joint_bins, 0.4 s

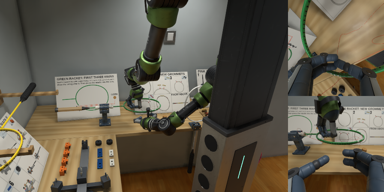R joints -72 9 40 -108 -49 -134, 414 97 911, 92 -30 -24, -28 -95 10, 29, tips 0 -23 130, 12 22 131, -12 22 131. L joints -13 23 53 15 -96 38, 562 101 900, 23 11 -97, -87 -41 -26, 0, tips 0 4 129, 12 -4 131, -12 -4 131. Torso joints 844. Base. Camera -555 660 1561, 79 -45 -42, -49 -87 3

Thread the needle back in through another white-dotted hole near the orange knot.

128 128 128 128 128 128 59 128 128 128 128 128 128 128 128 128 128 127 130 128 127 128 0 128 128 128 128 128 128 128 128 128 128 128 128 128
